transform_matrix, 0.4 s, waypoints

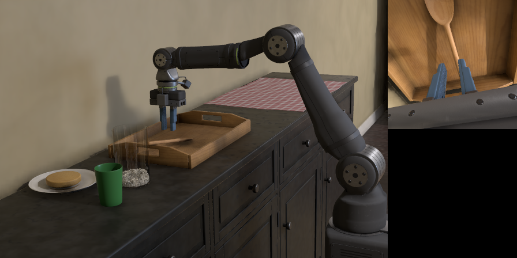R 647 9 91, 0 5 -100, -100 -2 0, 23. Camera -360 1666 604, 47 -85 -26, -88 -47 -4
matrix: 0.022 -1.000 0.000 0.647 -0.998 -0.022 0.053 0.009 -0.053 -0.001 -0.999 0.091; gripper: 0.023

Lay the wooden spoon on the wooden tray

matrix: 0.040 -0.999 -0.009 0.640 -0.977 -0.041 0.207 0.011 -0.207 0.001 -0.978 0.050; gripper: 0.038
